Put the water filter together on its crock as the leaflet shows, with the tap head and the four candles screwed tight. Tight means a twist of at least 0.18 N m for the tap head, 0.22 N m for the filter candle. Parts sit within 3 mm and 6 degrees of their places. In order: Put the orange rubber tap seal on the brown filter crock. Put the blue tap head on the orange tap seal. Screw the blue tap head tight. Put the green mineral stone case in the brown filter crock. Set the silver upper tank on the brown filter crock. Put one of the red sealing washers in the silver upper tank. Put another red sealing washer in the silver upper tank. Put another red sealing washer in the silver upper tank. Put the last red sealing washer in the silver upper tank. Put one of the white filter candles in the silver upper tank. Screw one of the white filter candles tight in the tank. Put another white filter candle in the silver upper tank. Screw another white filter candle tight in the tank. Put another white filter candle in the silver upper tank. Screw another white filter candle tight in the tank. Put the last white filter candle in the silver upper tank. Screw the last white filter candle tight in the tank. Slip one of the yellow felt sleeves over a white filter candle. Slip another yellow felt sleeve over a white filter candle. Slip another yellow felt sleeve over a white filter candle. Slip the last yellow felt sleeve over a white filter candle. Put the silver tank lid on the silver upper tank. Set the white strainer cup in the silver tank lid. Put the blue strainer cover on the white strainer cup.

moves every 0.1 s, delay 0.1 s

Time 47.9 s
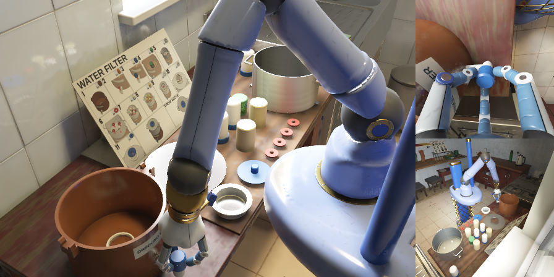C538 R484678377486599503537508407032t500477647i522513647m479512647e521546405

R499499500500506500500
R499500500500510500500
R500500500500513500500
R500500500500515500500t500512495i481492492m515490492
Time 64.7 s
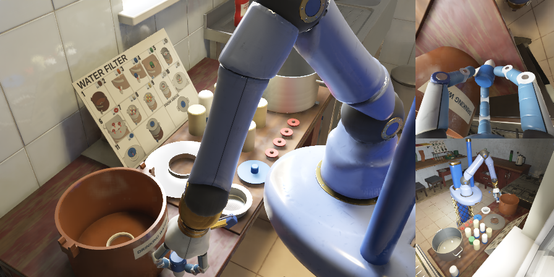C538 R484678377475595518492516402040t500472646i524514646m475514647e528544384

R500500501500484500500
R500500501500484500500
R500499501500484500500
R500499501499484500500
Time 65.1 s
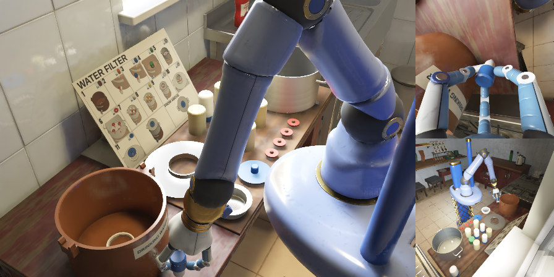C538 R484678377471595511517516403040t500471646i524514646m475514647e530543384

R500500501499483501500
R501500501500483500500
R501499500500484500500
R500499501500486500500
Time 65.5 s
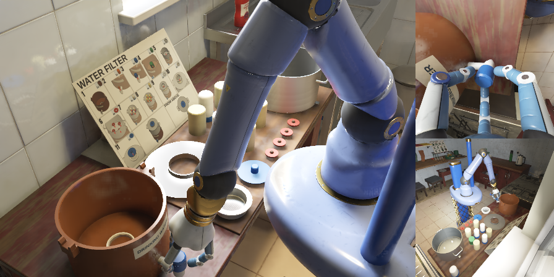C538 R484678377470595503541516410041t500471646i524514646m475514647e532542382

R499499502500488500500
R500499500500491500500
hold
hold
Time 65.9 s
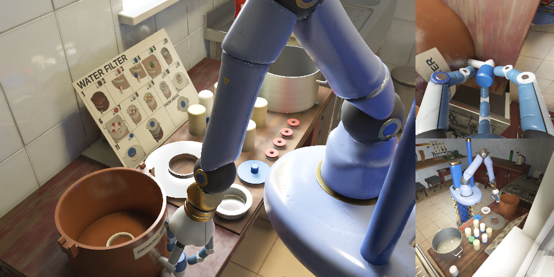C538 R484677377469595498555516418041t500471646i524514646m475514647e529542390

hold
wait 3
R500501500
hold
hold
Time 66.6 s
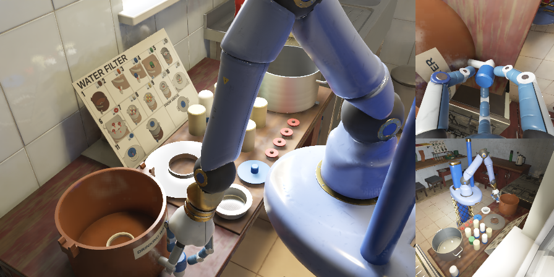C538 R484678377469595498555516418041t500471646i524514646m475514647e529542391

hold
Rt500504500i496498500m505497500
hold
Rt500504500i496498500m505497500
Rt500504500i501500500m500500499
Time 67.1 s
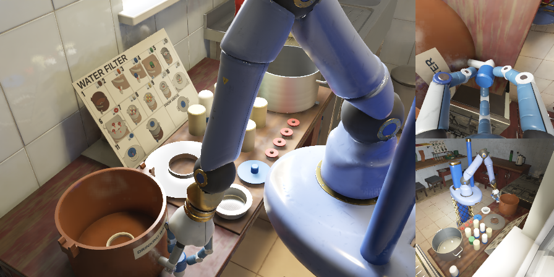C538 R484678377469595498555516418035t500475646i522513647m478512647e529542391

Rt500502499i497498498m505498498
Rt500506497i490494496m511494495
Rt500511495i484491493m517490492
Rt500512495i483490492m518489491
R500499500500502500500
R500500500500506500500i484491493m518491492e503500491
R500500500500510501500e504500486
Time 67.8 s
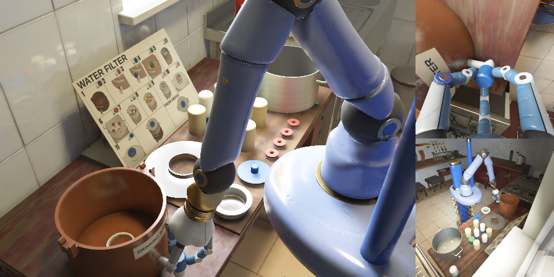C538 R484678377470595498554515417031t500476646i521512646m479511646e529542390

R501500500500514501500i484492493m517490492e507501478
R501501500500516500500e507502477
R500501500500517500500e505503483
R500501500501517500500e500503494
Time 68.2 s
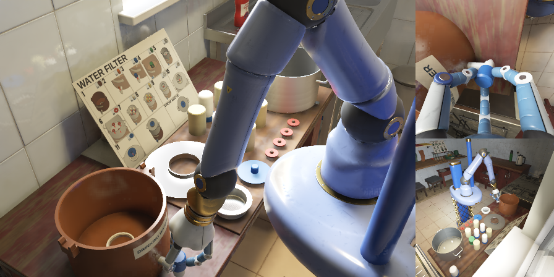C538 R484678377469595504537515408031t500476646i521511646m479512647e531542382

R500501500501517500500
R500501500500517500500
R500502500500517500500
R500502500500517500500
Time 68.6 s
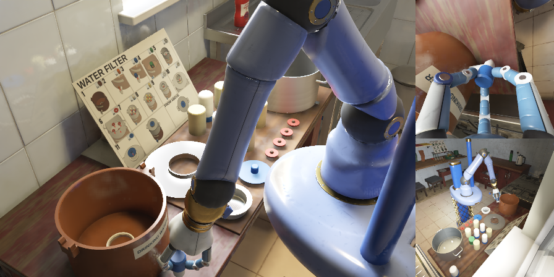C538 R484678377471595512512516402031t500476646i520511646m479512647e531543381

R500501500500516500500
R500501500501516500500
R500502500501516500500
R500501500500517500500
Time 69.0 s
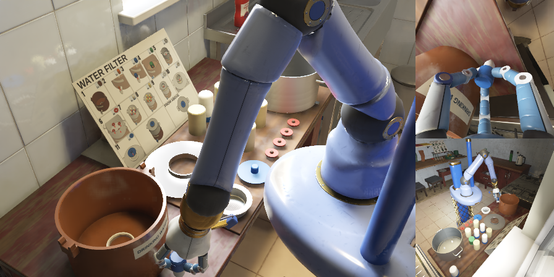C538 R484678377475595519487516402031t500477646i520511646m479512647e529545381

R499501500500517500500
R499501500500517500500
R499501500500516500500
R499501500500516500500
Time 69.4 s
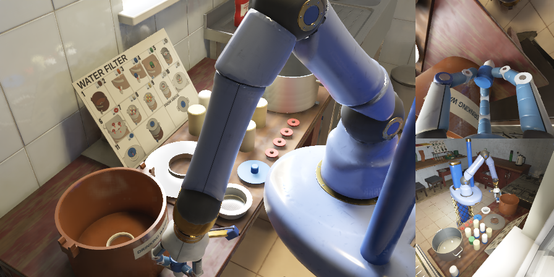C538 R484678376481595524463516409031t500476646i520511646m480512647e527546381

R499501500500517500500
R499501500500515500500i484494493m516489491
R499501500501512500500
R500501501501508500500
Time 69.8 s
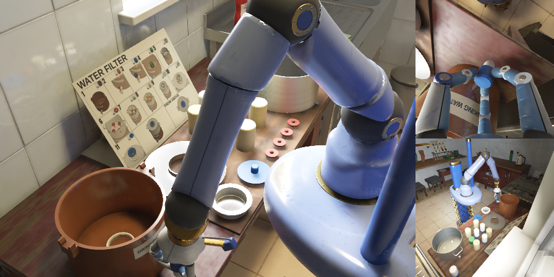C538 R484678376487595528442516420031t500476646i520511646m480512647e525548381

R500501501500504500500
hold
hold
Rt500506498i492496498m509495497
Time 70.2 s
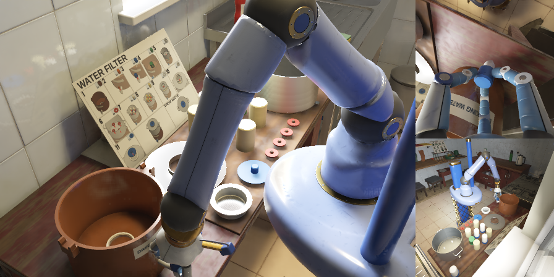C538 R484678376490595529436516425032t500476646i521512646m479512647e525549381

Rt500501500i499500500m501500500
Rt500499500i501500500m499500500
Rt500498500i501501500m499500500
Rt500498500i501501500m499500500
Ri501501500
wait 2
R500500500500498500500
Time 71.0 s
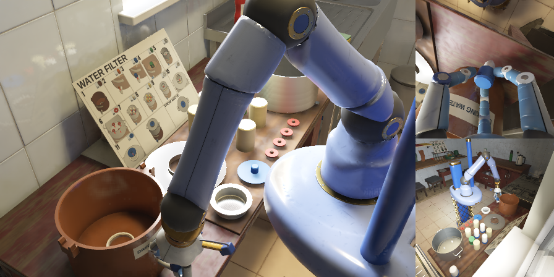C538 R484678376490595529436516425037t500473646i523513646m477512647e525549381

R500500500500494500500
R501499501500489500500i500500499
R501499501500486500500
R500499501500484500500
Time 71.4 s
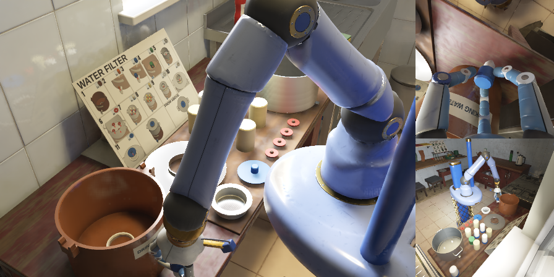C538 R484678376487595528443516419037t500473646i523514646m477512647e525548381

R500499501500483500500i500499500m500501499
R501500501500483500500
R501500501500484500500
R501499501500484500500
